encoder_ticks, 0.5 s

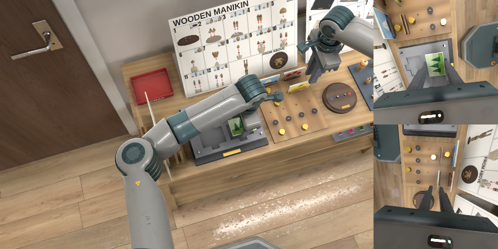R joints 89 45 -95 78 94 -86 -54, 679 -363 112, -8 4 -100, 99 -7 -8, 22. L joints 77 3 -84 82 75 -92 -12, 597 -100 78, 2 -1 -100, -100 1 -2, 55. Torso joints 667. Base. Camera 218 136 1233, 35 -5 -94, -28 -96 -5
3057,2564,962,2933,3121,1070,1435,22,2922,2080,1092,2984,2903,996,1907,55,667,0,0,2048

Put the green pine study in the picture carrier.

3046,2584,954,2979,3060,1117,1415,22,2919,2076,1092,2971,2908,992,1912,47,667,0,0,2048
